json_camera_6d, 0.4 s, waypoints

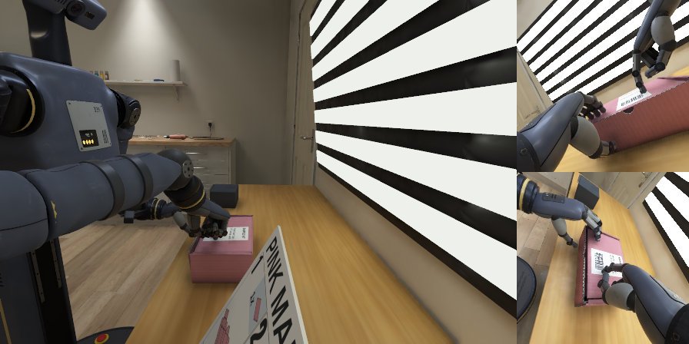R -124 173 550, -4 99 16, 46 -12 88, 0, tips 33 78 95, 29 108 121, 5 41 64, -10 38 58, -22 37 54. L -155 162 714, 72 69 11, -69 72 0, 57, tips 15 -10 125, 21 -83 125, 4 -82 125, -12 -83 122, -28 -85 110. Base. Camera 376, 2 -98 -22
{"right": {"position": [-0.124, 0.173, 0.550], "rotation": [-0.886, -0.110, 0.451, 0.462, -0.124, 0.878], "gripper": 0.000, "thumb": [0.033, 0.078, 0.095], "index": [0.029, 0.108, 0.121], "middle": [0.005, 0.041, 0.064], "ring": [-0.010, 0.038, 0.058], "little": [-0.022, 0.037, 0.054]}, "left": {"position": [-0.155, 0.162, 0.714], "rotation": [0.080, 0.077, -0.994, -0.692, 0.721, 0.001], "gripper": 0.057, "thumb": [0.015, -0.010, 0.125], "index": [0.021, -0.083, 0.125], "middle": [0.004, -0.082, 0.125], "ring": [-0.012, -0.083, 0.122], "little": [-0.028, -0.085, 0.110]}, "base": [0.000, 0.000, 0.000]}

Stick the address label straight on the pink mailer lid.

{"right": {"position": [-0.148, 0.179, 0.550], "rotation": [-0.888, -0.114, 0.445, 0.456, -0.096, 0.885], "gripper": 0.000, "thumb": [0.033, 0.078, 0.095], "index": [0.032, 0.100, 0.125], "middle": [0.005, 0.040, 0.065], "ring": [-0.010, 0.037, 0.058], "little": [-0.021, 0.037, 0.054]}, "left": {"position": [-0.154, 0.168, 0.714], "rotation": [0.079, 0.074, -0.994, -0.704, 0.710, -0.003], "gripper": 0.054, "thumb": [0.015, -0.011, 0.125], "index": [0.021, -0.082, 0.125], "middle": [0.004, -0.075, 0.125], "ring": [-0.012, -0.083, 0.122], "little": [-0.027, -0.085, 0.110]}, "base": [0.000, 0.000, 0.000]}
